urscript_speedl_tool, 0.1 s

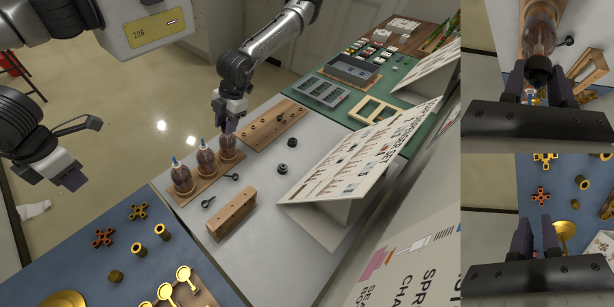R -348 373 236, 0 100 0, 85 0 -52, 16. L -29 445 467, -19 97 -18, 69 0 -73, 35. Base. Camera 608, -3 78 63, 100 3 0

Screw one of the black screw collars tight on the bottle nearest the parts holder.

speedl(in_tool([0.000, 0.000, 0.000, 0.00, 0.00, 0.00]), a=5) # right
rq_move(211) # right
speedl(in_tool([0.007, 0.001, 0.026, 0.00, 0.00, 0.00]), a=5) # left
rq_move(188) # left
set_base([0.000, 0.000, 0.00])
